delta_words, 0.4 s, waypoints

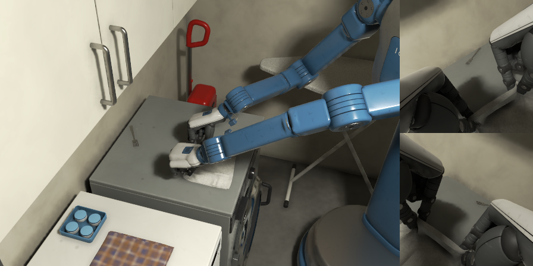R -12 1167 1298, -15 97 -17, -98 -12 19, 0, tips 10 57 176, 24 71 178, 9 64 89, -14 62 79, -31 60 72. L -52 1163 1178, -3 97 23, 90 13 -43, 0, tips 18 -53 178, 24 -72 178, 9 -64 89, -14 -61 79, -31 -60 71. Camera 2044, 0 64 77, 100 0 0

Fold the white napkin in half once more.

R left 1 away 2 tipleft 1 open 1t513525491i505475489m500500501r499500500l501500500 L near 2 tipaway 0 open 1t506470489i505526488m500501501r500500501l501501502
